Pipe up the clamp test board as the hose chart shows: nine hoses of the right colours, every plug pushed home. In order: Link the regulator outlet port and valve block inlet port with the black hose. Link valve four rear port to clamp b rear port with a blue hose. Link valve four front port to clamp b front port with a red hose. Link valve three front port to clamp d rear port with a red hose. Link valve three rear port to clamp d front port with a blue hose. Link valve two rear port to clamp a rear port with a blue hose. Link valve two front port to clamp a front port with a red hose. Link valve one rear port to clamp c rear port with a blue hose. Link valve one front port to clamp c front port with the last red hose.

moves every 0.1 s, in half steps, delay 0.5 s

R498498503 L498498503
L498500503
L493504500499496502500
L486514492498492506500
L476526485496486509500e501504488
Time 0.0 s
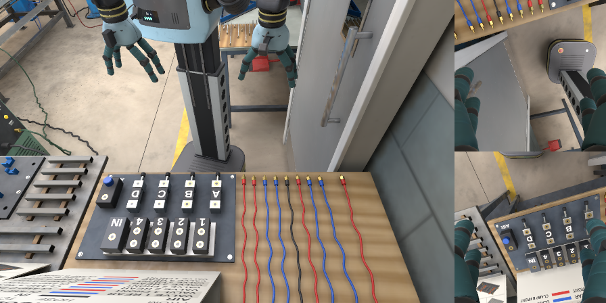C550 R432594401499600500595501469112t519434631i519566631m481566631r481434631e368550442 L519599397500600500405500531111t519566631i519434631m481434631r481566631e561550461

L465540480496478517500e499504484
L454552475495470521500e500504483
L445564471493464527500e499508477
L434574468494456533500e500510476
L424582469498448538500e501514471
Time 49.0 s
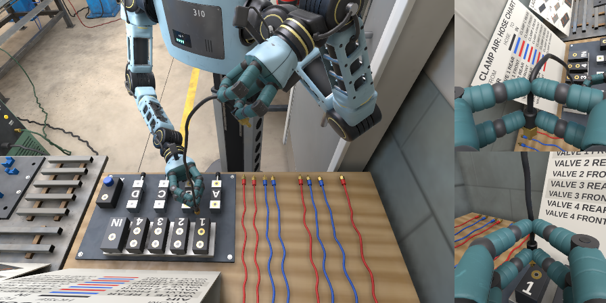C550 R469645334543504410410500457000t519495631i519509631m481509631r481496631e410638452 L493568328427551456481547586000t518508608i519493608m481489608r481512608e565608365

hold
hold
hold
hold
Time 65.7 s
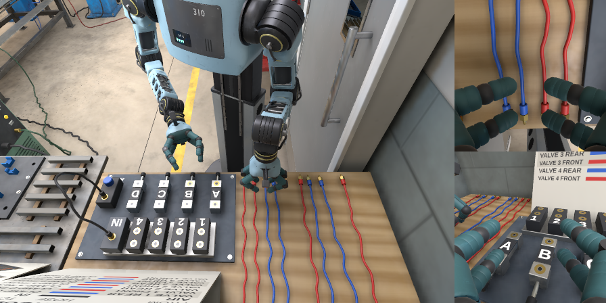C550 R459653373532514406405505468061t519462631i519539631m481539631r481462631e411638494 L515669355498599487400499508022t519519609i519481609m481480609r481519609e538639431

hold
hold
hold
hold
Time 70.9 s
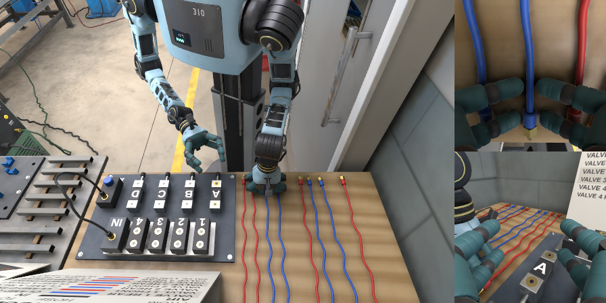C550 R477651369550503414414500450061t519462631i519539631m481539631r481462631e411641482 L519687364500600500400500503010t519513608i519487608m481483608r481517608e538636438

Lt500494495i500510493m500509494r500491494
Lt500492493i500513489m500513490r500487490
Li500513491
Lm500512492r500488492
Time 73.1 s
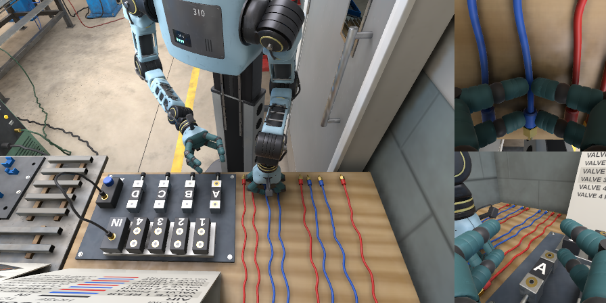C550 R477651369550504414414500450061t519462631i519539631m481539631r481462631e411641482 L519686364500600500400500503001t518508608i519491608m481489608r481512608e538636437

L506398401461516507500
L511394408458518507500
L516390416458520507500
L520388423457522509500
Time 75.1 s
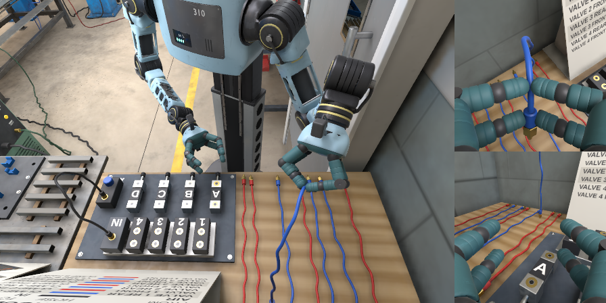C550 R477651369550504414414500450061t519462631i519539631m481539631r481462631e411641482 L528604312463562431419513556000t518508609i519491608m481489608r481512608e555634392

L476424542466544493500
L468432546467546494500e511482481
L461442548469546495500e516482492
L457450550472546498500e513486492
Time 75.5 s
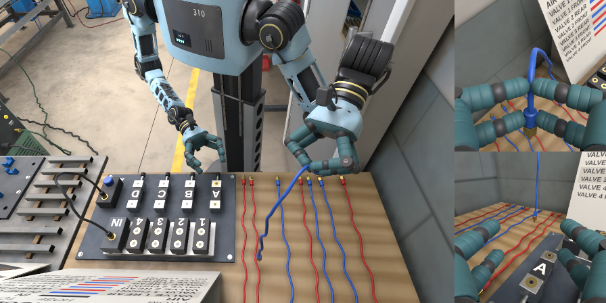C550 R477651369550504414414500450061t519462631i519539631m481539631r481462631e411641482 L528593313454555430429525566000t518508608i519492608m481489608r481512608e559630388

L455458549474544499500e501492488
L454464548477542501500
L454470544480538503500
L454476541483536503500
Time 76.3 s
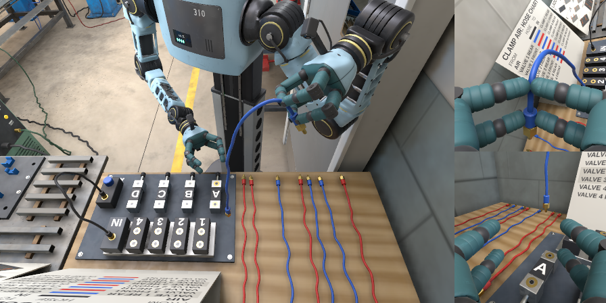C550 R477651369550504414414500450061t519462631i519539631m481539631r481462631e411641482 L516571329423535447471555578000t518508608i519492608m481489608r481512608e563624382

L470492525492520504500
L474492523494518505500
L483494517495514504500
L490496510
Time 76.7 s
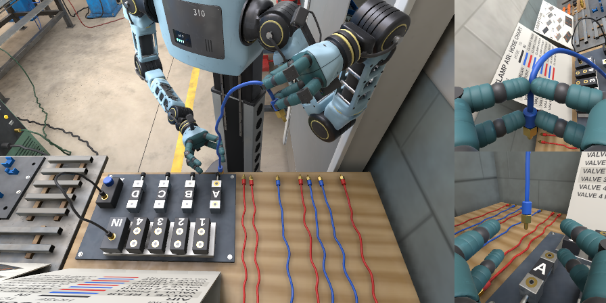C550 R477651369550504414414500450061t519462631i519539631m481539631r481462631e411641482 L508568335413529459484562577000t518508608i519492608m481489608r481512608e561625380

hold
hold
hold
hold
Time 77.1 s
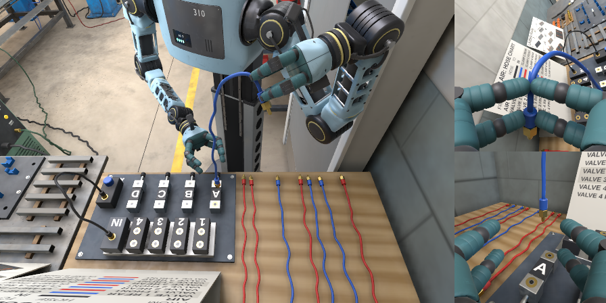C550 R477651369550504414414500450061t519462631i519539631m481539631r481462631e411641482 L504567338409526467491565576000t518508608i519492608m481489608r481512608e559625379

hold
L498498506
hold
hold
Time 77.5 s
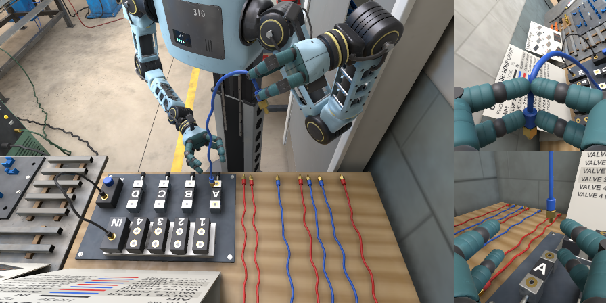C550 R477651369550504414414500450061t519462631i519539631m481539631r481462631e411641482 L503567339408525470493565575000t518508608i519492608m481489608r481512608e559626379

hold
hold
hold
hold
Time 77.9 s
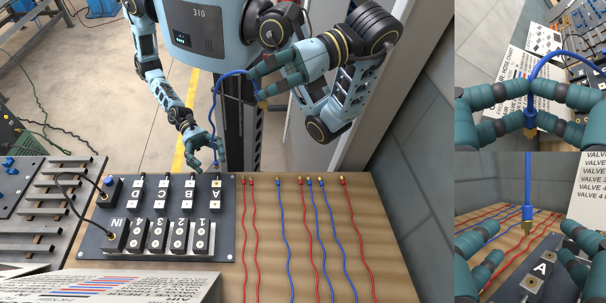C550 R477651369550504414414500450061t519462631i519539631m481539631r481462631e411641482 L503566339408525470493565575000t518508608i519492608m481489608r481512608e559626379

hold
hold
hold
hold
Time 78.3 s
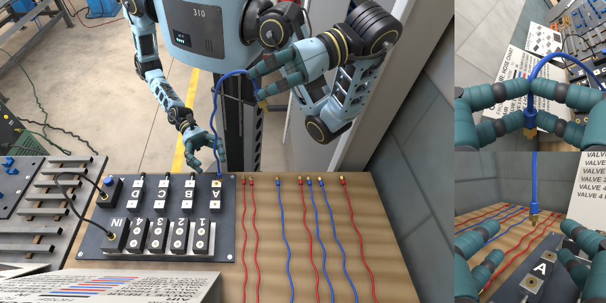C550 R477651369550504414414500450061t519462631i519539631m481539631r481462631e411641482 L503566340408525470493565575000t518508608i519492608m481489608r481512608e559626379

hold
hold
hold
hold
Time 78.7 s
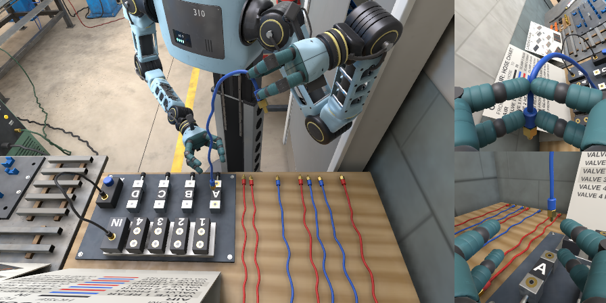C550 R477651369550504414414500450061t519462631i519539631m481539631r481462631e411641482 L503566340408525470493565575000t518508608i519492608m481489608r481512608e559626379

hold
hold
hold
hold
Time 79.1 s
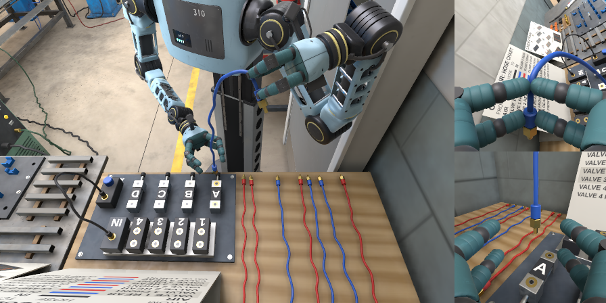C550 R477651369550504414414500450061t519462631i519539631m481539631r481462631e411641482 L503566340408525470493565575000t518508608i519492608m481489608r481512608e559626379

hold
hold
hold
hold
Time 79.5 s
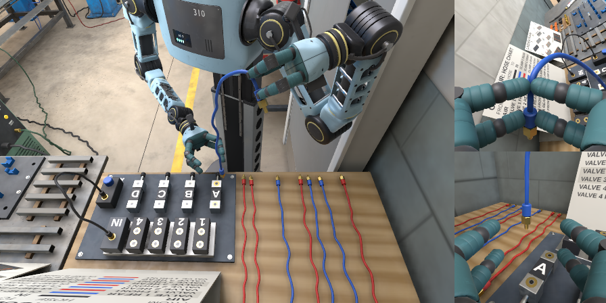C550 R477651369550504414414500450061t519462631i519539631m481539631r481462631e411641482 L503566340408525470493565575000t518508608i519492608m481489608r481512608e559626379

hold
hold
hold
hold
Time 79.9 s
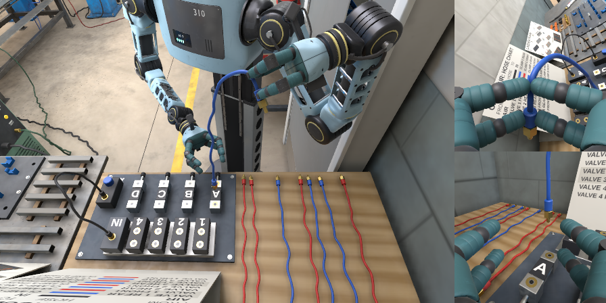C550 R477651369550504414414500450061t519462631i519539631m481539631r481462631e411641482 L503566340408525470493565575000t518508608i519492608m481489608r481512608e559626379

hold
hold
hold
hold
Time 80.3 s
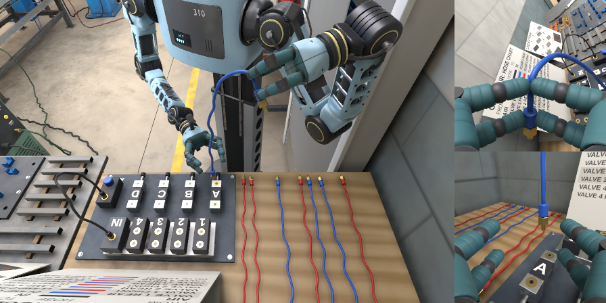C550 R477651369550504414414500450061t519462631i519539631m481539631r481462631e411641482 L503566340408525470493565575000t518508608i519492608m481489608r481512608e559626379

hold
hold
hold
hold
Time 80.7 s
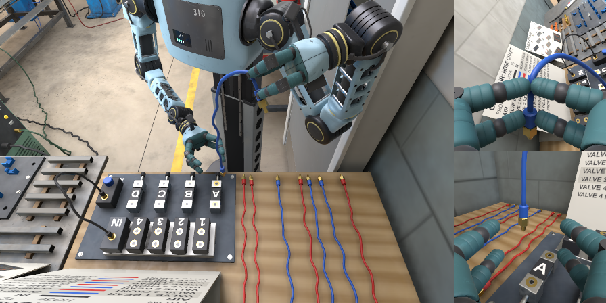C550 R477651369550504414414500450061t519462631i519539631m481539631r481462631e411641482 L503566340408525470493565575000t518508608i519492608m481489608r481512608e559626379

hold
hold
hold
hold
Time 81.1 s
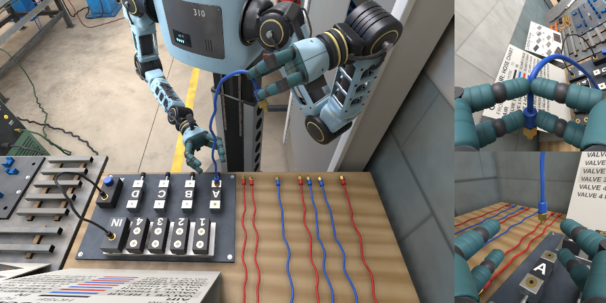C550 R477651369550504414414500450061t519462631i519539631m481539631r481462631e411641482 L503566340408525470493565575000t518508608i519492608m481489608r481512608e559626379

hold
hold
hold
hold
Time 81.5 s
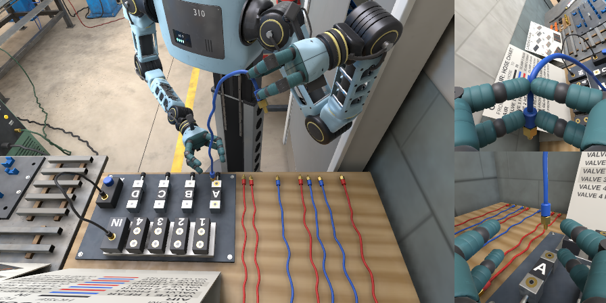C550 R477651369550504414414500450061t519462631i519539631m481539631r481462631e411641482 L503566340408525470493565575000t518508608i519493608m481489608r481512608e559626379

hold
hold
hold
hold
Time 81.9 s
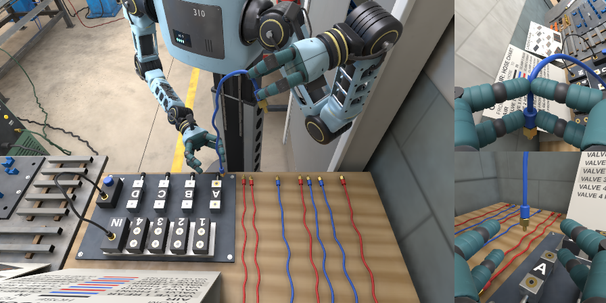C550 R477651369550504414414500450061t519462631i519539631m481539631r481462631e411641482 L503566340408525470493565575000t518508608i519493608m481489608r481512608e559626379

hold
hold
hold
hold
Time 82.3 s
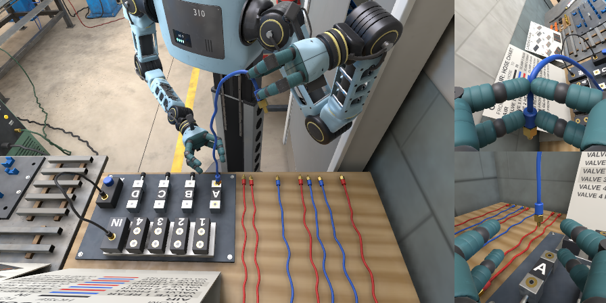C550 R477651369550504414414500450061t519462631i519539631m481539631r481462631e411641482 L503566340408525470493565575000t518508608i519493608m481489608r481512608e559626379

hold
hold
hold
hold
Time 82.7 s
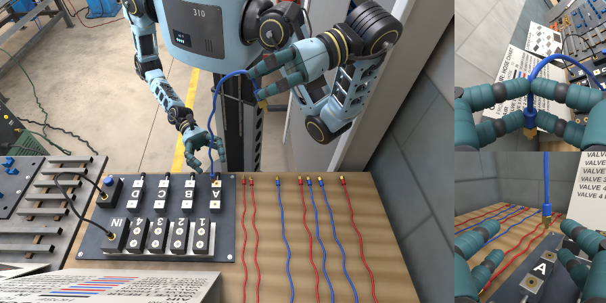C550 R477651369550504414414500450061t519462631i519539631m481539631r481462631e411641482 L503566340408525470493565575000t518508608i519493608m481489608r481512608e559626379

hold
hold
hold
hold
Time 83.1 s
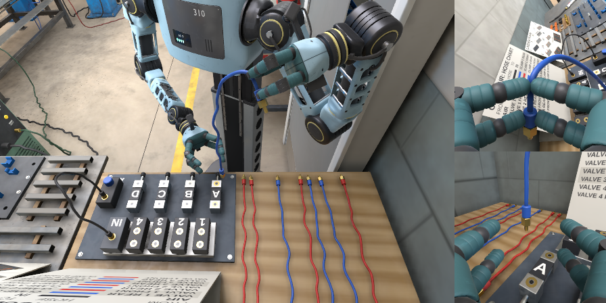C550 R477651369550504414414500450061t519462631i519539631m481539631r481462631e411641482 L503566340408525470493565575000t518508608i519493608m481489608r481512608e559626379

hold
hold
hold
hold
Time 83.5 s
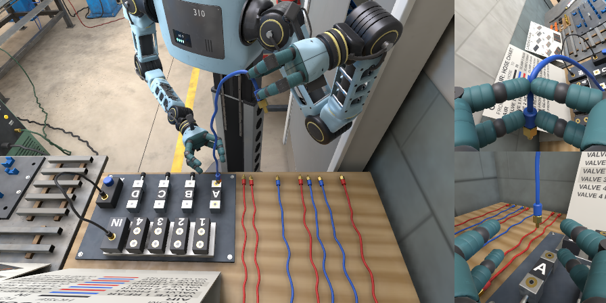C550 R477651369550504414414500450061t519462631i519539631m481539631r481462631e411641482 L503566340408525470493565575000t518508608i519493608m481489608r481512608e559626379

hold
hold
hold
hold
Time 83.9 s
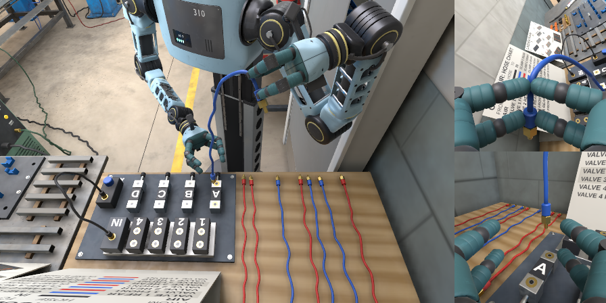C550 R477651369550504414414500450061t519462631i519539631m481539631r481462631e411641482 L503566340408525470493565575000t518508608i519493608m481489608r481512608e559626379

hold
hold
hold
hold
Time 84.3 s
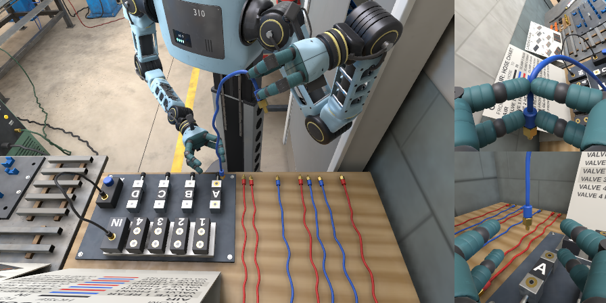C550 R477651369550504414414500450061t519462631i519539631m481539631r481462631e411641482 L503566340408525470493565575000t518508608i519493608m481489608r481512608e559626379

hold
hold
hold
hold
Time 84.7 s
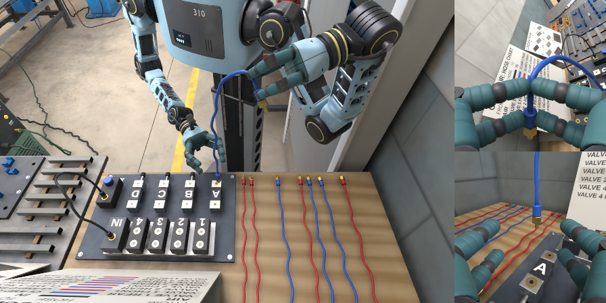C550 R477651369550504414414500450061t519462631i519539631m481539631r481462631e411641482 L503566340408525470493565575000t518508608i519493608m481489608r481512608e559626379

hold
hold
hold
hold
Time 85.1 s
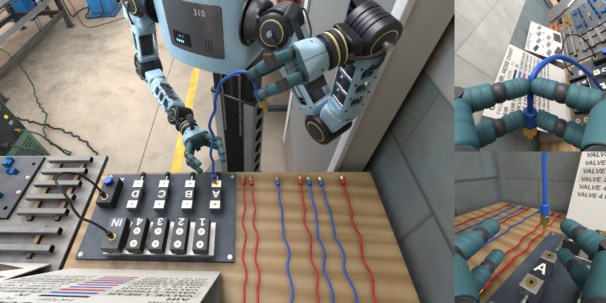C550 R477651369550504414414500450061t519462631i519539631m481539631r481462631e411641482 L503566340408525470493565575000t518508608i519493608m481489608r481512608e559626379

hold
hold
hold
hold
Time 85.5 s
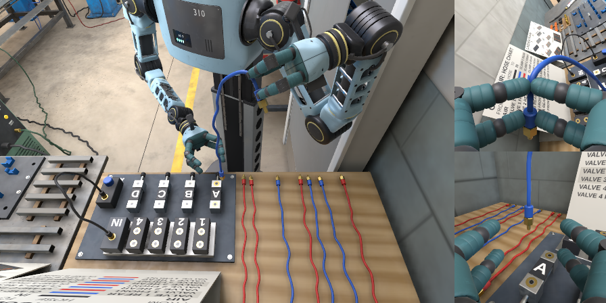C550 R477651369550504414414500450061t519462631i519539631m481539631r481462631e411641482 L503566340408525470493565575000t518508608i519493608m481489608r481512608e559626379

hold
hold
hold
hold
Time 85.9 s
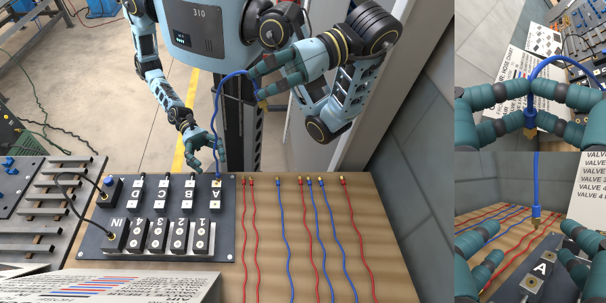C550 R477651369550504414414500450061t519462631i519539631m481539631r481462631e411641482 L503566340408525470493565575000t518508608i519493608m481489608r481512608e559626379

hold
hold
hold
hold
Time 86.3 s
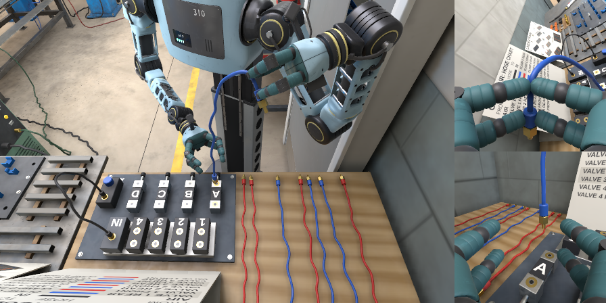C550 R477651369550504414414500450061t519462631i519539631m481539631r481462631e411641482 L503566340408525470493565575000t518508608i519493608m481489608r481512608e559626379

hold
hold
hold
hold
